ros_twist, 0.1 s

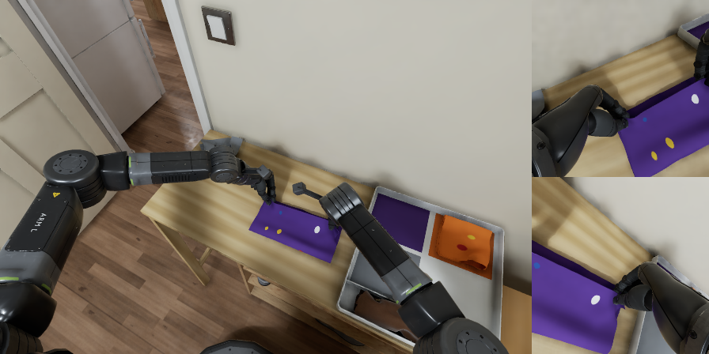R 572 -80 876, -21 0 -98, 98 -2 -21, 0, tips 14 42 126, 24 53 126, 4 52 128, -11 43 56, -22 41 51. L 566 113 874, -20 -35 -91, -98 2 21, 0, tips 15 -41 125, 24 -51 126, 7 -47 124, -10 -43 56, -22 -41 51. Base. Camera 182 -123 1613, 50 31 -81, 47 -88 -5

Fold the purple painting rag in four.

right_twist: {linear: {x: 0.010, y: 0.002, z: 0.021}, angular: {x: 0.00, y: 0.00, z: 0.00}}
right_gripper: {position: 0.000}
right_thumb: {thumb_x: 0.000, thumb_y: 0.000, thumb_z: 0.000}
right_index: {index_x: 0.000, index_y: 0.000, index_z: 0.000}
right_middle: {middle_x: 0.000, middle_y: 0.000, middle_z: 0.000}
right_ring: {ring_x: 0.000, ring_y: 0.000, ring_z: 0.000}
right_little: {little_x: 0.000, little_y: 0.000, little_z: 0.000}
left_twist: {linear: {x: 0.009, y: 0.001, z: 0.020}, angular: {x: 0.00, y: 0.00, z: 0.00}}
left_gripper: {position: 0.000}
left_thumb: {thumb_x: 0.000, thumb_y: 0.000, thumb_z: 0.000}
left_index: {index_x: 0.000, index_y: 0.000, index_z: 0.000}
left_middle: {middle_x: 0.000, middle_y: 0.000, middle_z: 0.000}
left_ring: {ring_x: 0.000, ring_y: 0.000, ring_z: 0.000}
left_little: {little_x: 0.000, little_y: 0.000, little_z: 0.000}
cmd_vel: {linear: {x: 0.000, y: 0.000}, angular: {z: 0.00}}
